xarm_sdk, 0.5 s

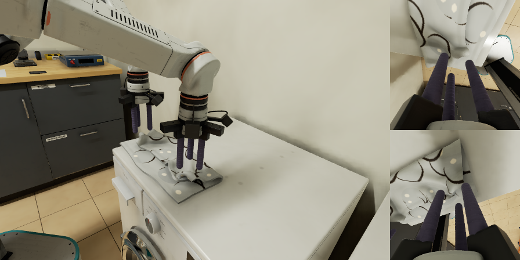R 737 46 80, -1 0 -100, 91 -41 -1, 42. L 549 222 80, 1 0 -100, -36 -93 0, 42. Camera 777 -424 406, -6 90 -44, 99 10 6
right.set_servo_cartesian([737.1, 46.3, 80.3, -179.6, -0.1, 65.6])
right.set_gripper_position(306)
left.set_servo_cartesian([548.9, 222.4, 80.0, 180.0, -0.4, -21.2])
left.set_gripper_position(309)

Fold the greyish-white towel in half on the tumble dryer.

right.set_servo_cartesian([744.0, 42.1, 77.7, -179.7, -0.2, 75.9])
right.set_gripper_position(342)
left.set_servo_cartesian([545.6, 228.5, 77.7, 180.2, 0.0, -4.2])
left.set_gripper_position(338)
